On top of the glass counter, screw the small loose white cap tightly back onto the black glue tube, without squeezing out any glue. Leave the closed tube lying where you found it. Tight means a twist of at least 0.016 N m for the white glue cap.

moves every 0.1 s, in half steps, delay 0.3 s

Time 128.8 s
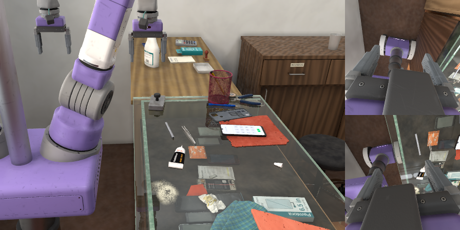C527 R482591529500600500599500511094e475513457 L392598566500600500599500511094e362528498

hold
R513506491500498500500
R535514478500492500494
R557524464500488500500
R574532452498486498496
R583536447498484498500
R583536449500482500496
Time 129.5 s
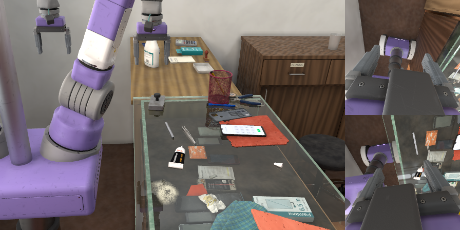C527 R487593526500600500599500515088e475513456 L392598566500600500599500511094e362528498

R583536447500482500500
R583536447498482498497
R583536447498482498500
R583534447498484498496
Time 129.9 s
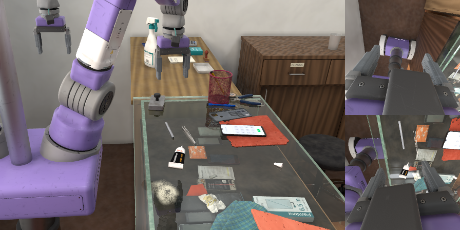C527 R505601515500600500596500528080e475513453 L392598566500600500599500511094e362528498

R585534448498484498500
R585536448500482498496
R583536447500482498500
R583536447498482498497
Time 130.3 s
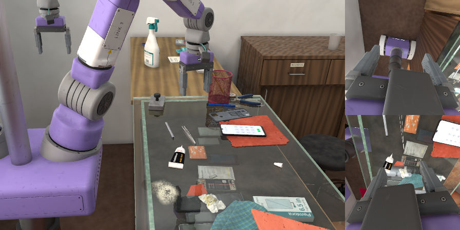C527 R521608505501600499592499539073e478514455 L392598566500600500599500511094e362528498

R583536447498482498500
R583536449498482498496
R585536448498482498500
R585536448498482498496
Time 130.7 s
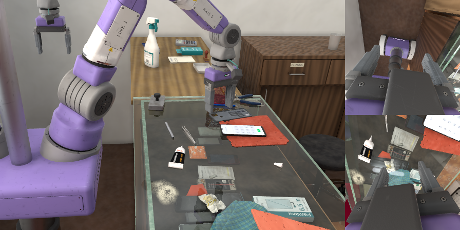C527 R542617491502600498585499552066e483517464 L392598566500600500599500511094e362528498

R583536447498482498500
R583536447500482498496
R583536449500482498500
R583536449498482498495
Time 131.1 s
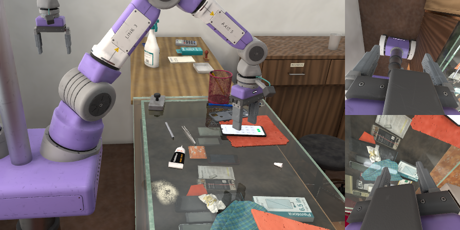C527 R559624481503600497579499562058e494526474 L392598566500600500599500511094e362528498

R581540449498482498500
R578546451498480500497
R567556460498480500500
R552568470500482498500
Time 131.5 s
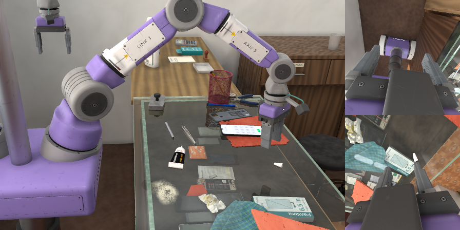C527 R580633468505600497568499573049e508540476 L392598566500600500599500511094e362528498

R532564484500488498500
R513548495498492498500
R502528502500494498500
hold
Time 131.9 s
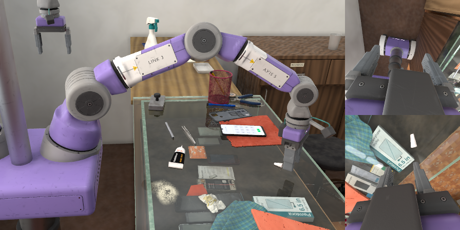C527 R593646459505600496557500582046e521558471 L392598566500600500599500511094e362528498

hold
hold
R500500502
hold
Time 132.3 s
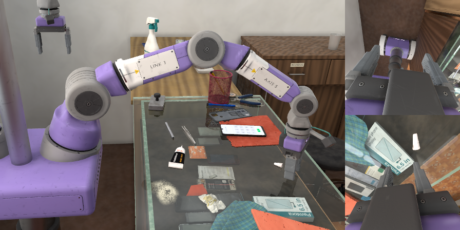C527 R594651459506600496555500584046e523563470 L392598566500600500599500511094e362528498

R500500502
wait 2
R500498504
R494490515
R486480531
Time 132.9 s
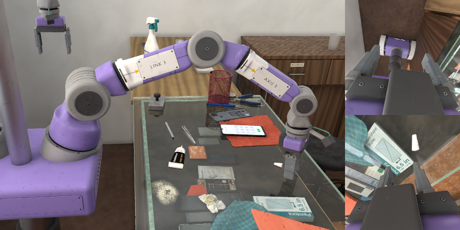C527 R594652460506600496555500584046e523562470 L392598566500600500599500511094e362528498

R480482546
R477490554
R483498544
R488500529
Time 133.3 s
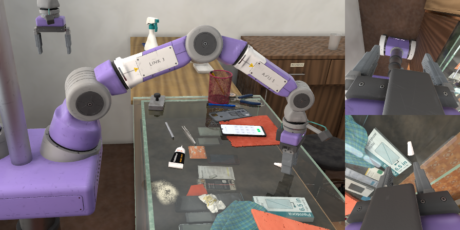C527 R592649465506600497555500584046e521560472 L392598566500600500599500511094e362528498

R492502513
R498500504
hold
hold
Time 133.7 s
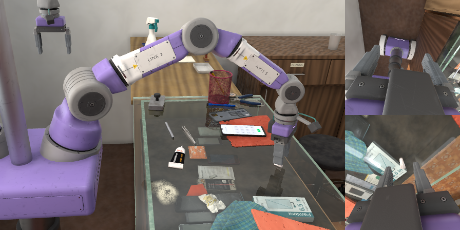C527 R588648473506600496555500584046e518556477 L392598566500600500599500511094e362528498

hold
hold
hold
R500500498
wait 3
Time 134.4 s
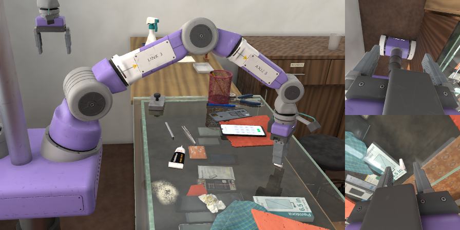C527 R588648473506600496555500584046e518556477 L392598566500600500599500511094e362528498

R500502500500500500497
R500506498
R500510496
R503510494
R500508496498500500497
R498508502
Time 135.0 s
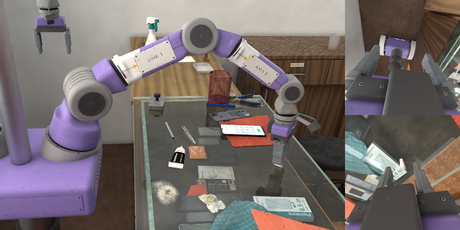C527 R588649473506600496555500584046e518556477 L392598566500600500599500511094e362528498

R496510503500500500497
R496510503
R496510503500500500497
R497510506
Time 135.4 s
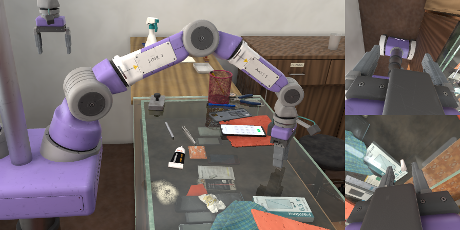C527 R588651472506600496555500584040e519557477 L392598566500600500599500511094e362528498

R497510506500500500497
R496510503
R496510503500500500497
R496508503
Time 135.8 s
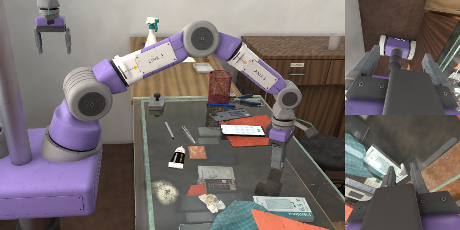C527 R588653473506600496555500584034e519558477 L392598566500600500599500511094e362528498

R500500500500500500497
hold
hold
hold
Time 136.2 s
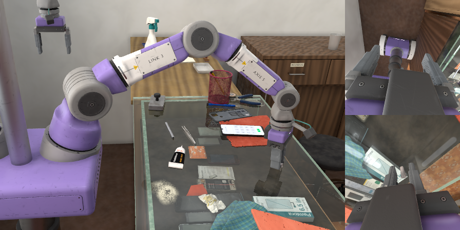C527 R587654474507600496555500584028e519558478 L392598566500600500599500511094e362528498

hold
hold
R500502498500500500497
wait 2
R500502500500500500497
hold
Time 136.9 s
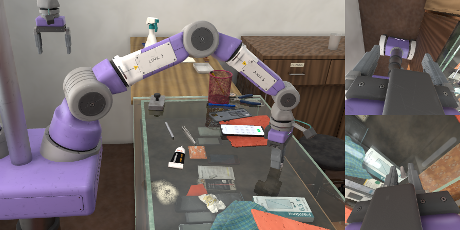C527 R587654474506600496555500584025e519558478 L392598566500600500599500511094e362528498

R500502500500500500497
hold
R500502500500500500497
hold
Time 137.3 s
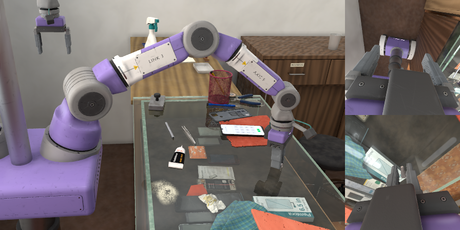C527 R587654473506600496555500584019e519558478 L392598566500600500599500511094e362528498

R500502500500500500497
hold
hold
hold
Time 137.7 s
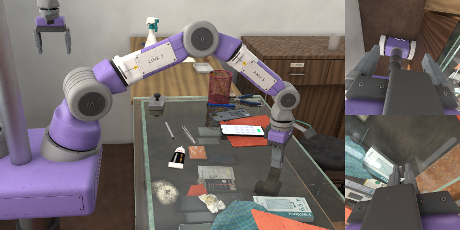C527 R587654473506600496555500584013e519558477 L392598566500600500599500511094e362528498

hold
R494478503504510502500
R481456510505522507500
R455446519507534509500
R430454530509544511500
R415470536509546511500
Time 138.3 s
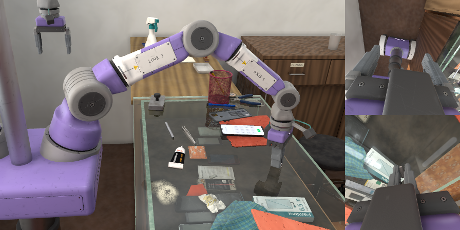C527 R586652474505600497557499582012e518557477 L392598566500600500599500511094e362528498

R409488539509544511500
R407496539507542513500
R407496539504540515500
R407496539504540515500
